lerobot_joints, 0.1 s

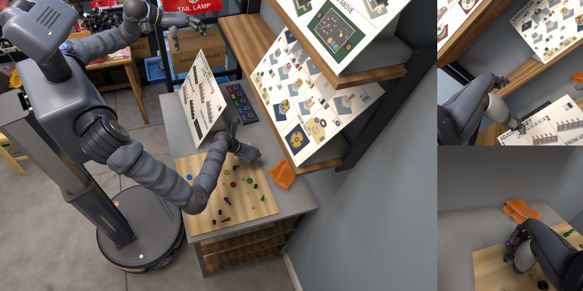R joints 29 38 -52 90 2 -70 119, 598 -279 38, 38 21 -90, 49 -87 0, 0, tips 18 36 106, 19 54 108, 6 44 66, -10 42 59, -21 41 53. L joints 73 25 -41 125 42 -100 47, 510 45 492, 38 -16 -91, -85 34 -41, 96, tips 15 12 123, 21 -106 124, 4 -106 125, -13 -107 122, -28 -104 102. Torso joints 790. Base. Camera 74 -769 1082, 33 48 -81, 82 -57 -1
{"right_j1.pos": 29.4, "right_j2.pos": 38.1, "right_j3.pos": -52.4, "right_j4.pos": 89.7, "right_j5.pos": 2.5, "right_j6.pos": -70.1, "right_j7.pos": 118.8, "right_grip.pos": 0, "right_thumb_x.pos": 17.6, "right_thumb_y.pos": 35.6, "right_thumb_z.pos": 106.2, "right_index_x.pos": 19.2, "right_index_y.pos": 53.5, "right_index_z.pos": 108.1, "right_middle_x.pos": 6.2, "right_middle_y.pos": 44.2, "right_middle_z.pos": 65.8, "right_ring_x.pos": -10.1, "right_ring_y.pos": 42.0, "right_ring_z.pos": 58.8, "right_little_x.pos": -21.4, "right_little_y.pos": 40.5, "right_little_z.pos": 53.4, "left_j1.pos": 72.7, "left_j2.pos": 24.6, "left_j3.pos": -41.0, "left_j4.pos": 125.1, "left_j5.pos": 42.1, "left_j6.pos": -99.9, "left_j7.pos": 46.6, "left_grip.pos": 100, "left_thumb_x.pos": 15.0, "left_thumb_y.pos": 12.0, "left_thumb_z.pos": 123.1, "left_index_x.pos": 21.1, "left_index_y.pos": -105.7, "left_index_z.pos": 124.2, "left_middle_x.pos": 4.0, "left_middle_y.pos": -106.2, "left_middle_z.pos": 125.3, "left_ring_x.pos": -12.5, "left_ring_y.pos": -106.9, "left_ring_z.pos": 121.5, "left_little_x.pos": -28.1, "left_little_y.pos": -104.4, "left_little_z.pos": 102.2, "t1.pos": 789.6, "forward.pos": 0.0, "left.pos": 0.0, "turn_left.pos": 0.0}

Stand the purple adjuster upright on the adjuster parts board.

{"right_j1.pos": 20.3, "right_j2.pos": 40.4, "right_j3.pos": -48.5, "right_j4.pos": 91.1, "right_j5.pos": -13.2, "right_j6.pos": -53.4, "right_j7.pos": 137.9, "right_grip.pos": 1, "right_thumb_x.pos": 17.8, "right_thumb_y.pos": 38.7, "right_thumb_z.pos": 104.8, "right_index_x.pos": 19.9, "right_index_y.pos": 49.7, "right_index_z.pos": 105.8, "right_middle_x.pos": 6.2, "right_middle_y.pos": 44.1, "right_middle_z.pos": 65.6, "right_ring_x.pos": -10.3, "right_ring_y.pos": 42.2, "right_ring_z.pos": 58.5, "right_little_x.pos": -21.4, "right_little_y.pos": 41.5, "right_little_z.pos": 52.4, "left_j1.pos": 72.7, "left_j2.pos": 24.7, "left_j3.pos": -40.9, "left_j4.pos": 125.1, "left_j5.pos": 42.1, "left_j6.pos": -99.9, "left_j7.pos": 46.6, "left_grip.pos": 100, "left_thumb_x.pos": 15.0, "left_thumb_y.pos": 12.0, "left_thumb_z.pos": 123.1, "left_index_x.pos": 21.1, "left_index_y.pos": -105.7, "left_index_z.pos": 124.2, "left_middle_x.pos": 4.0, "left_middle_y.pos": -106.2, "left_middle_z.pos": 125.3, "left_ring_x.pos": -12.6, "left_ring_y.pos": -106.9, "left_ring_z.pos": 121.5, "left_little_x.pos": -28.2, "left_little_y.pos": -104.4, "left_little_z.pos": 102.2, "t1.pos": 789.4, "forward.pos": 0.0, "left.pos": 0.0, "turn_left.pos": 0.0}
